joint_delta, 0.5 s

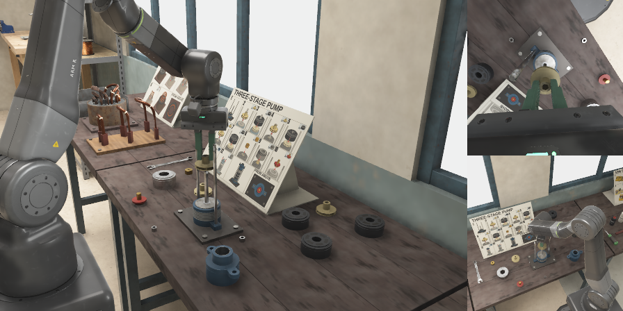R joints -26 31 93 0 56 153, 494 155 199, 0 0 -100, -80 60 0, 19. Torso joints 472. Base. Camera 32 -769 606, 47 80 -37, 86 -51 0

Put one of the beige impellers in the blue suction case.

R500513507500479499481 B500500500
